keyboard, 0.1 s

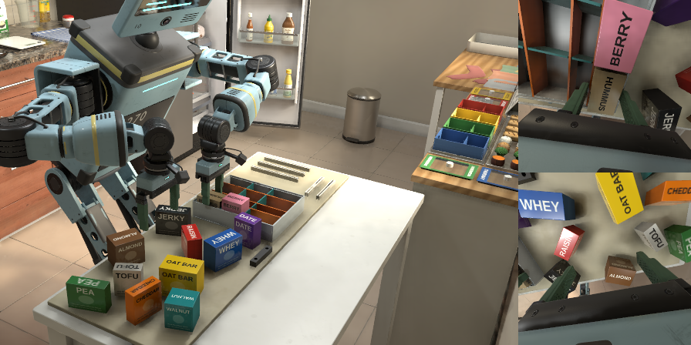R -208 710 1225, 0 100 0, -47 0 -88, 110. L -98 796 1493, -1 100 -1, -48 -1 -88, 56. Base. Camera 876, 2 43 90, 100 -5 0

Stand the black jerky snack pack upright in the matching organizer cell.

R> d1 r1 w6 x40 L> r7 z7
